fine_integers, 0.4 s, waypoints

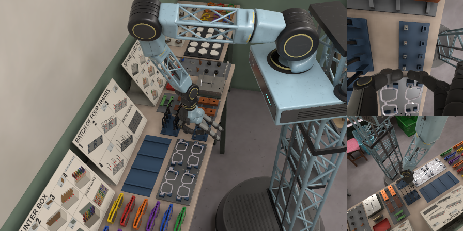R 388 -190 37, -9 4 -99, -92 39 10, 8, tips 0 -17 158, 30 125 157, 0 15 160, -30 125 157. Camera 532 1026 1390, -3 -71 -71, -99 11 -7
38808,-18964,3672,17017,-25703,-1279,841,0,-1691,15803,3034,12460,15710,0,1480,16034,-3034,12467,15680

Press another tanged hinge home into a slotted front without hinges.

38810,-18926,3128,17015,-25701,-1214,869,0,-1713,15815,3034,12408,15655,0,1492,16027,-3034,12458,15745
